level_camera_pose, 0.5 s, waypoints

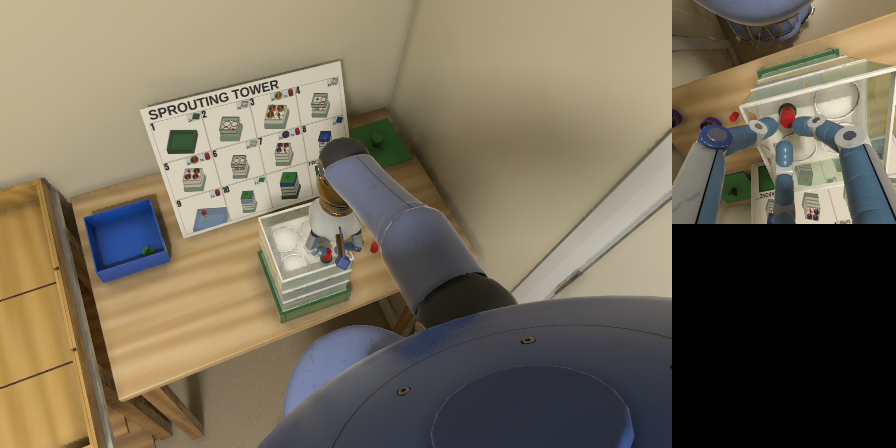R 63 842 439, 0 100 0, -92 0 40, 18, tips 0 -16 146, 15 9 146, -15 9 146. Base. Camera 1047, 7 86 50, 100 -9 0
R516711360500600500408500540018t500500500i500500500m500500500 B500500500

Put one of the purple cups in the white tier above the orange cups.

R533712374500600500413500549020t500499500i501500500m500499500
